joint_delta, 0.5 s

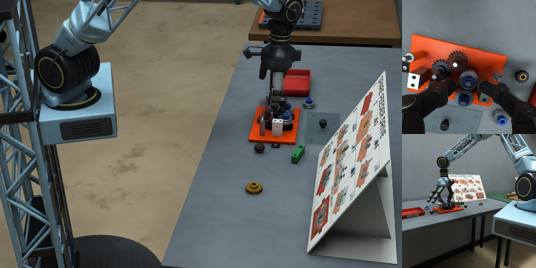R joints 41 38 52 110 -36 54 -50, 649 -15 84, -7 1 -100, 18 98 0, 37, tips 0 -33 175, 30 122 158, 0 27 177, -30 123 158. Torso joints 472. Camera 208 -1664 949, 11 86 -50, 99 -15 -5

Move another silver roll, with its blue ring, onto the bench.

R484518477508480473514503t500501501i500502499m500503501r500502499
